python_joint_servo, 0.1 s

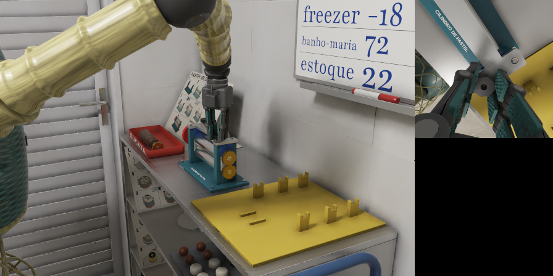R joints 126 36 51 106 115 68 23, 724 -149 178, 0 0 -100, 53 -85 0, 23. Torso joints 696. Base. Camera 88 -1170 546, 48 82 -30, 86 -51 -2
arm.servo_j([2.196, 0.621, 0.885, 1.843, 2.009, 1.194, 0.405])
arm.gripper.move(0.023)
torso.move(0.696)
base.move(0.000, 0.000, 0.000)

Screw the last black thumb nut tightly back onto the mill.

arm.servo_j([2.239, 0.587, 0.817, 1.845, 2.046, 1.151, 0.842])
arm.gripper.move(0.014)
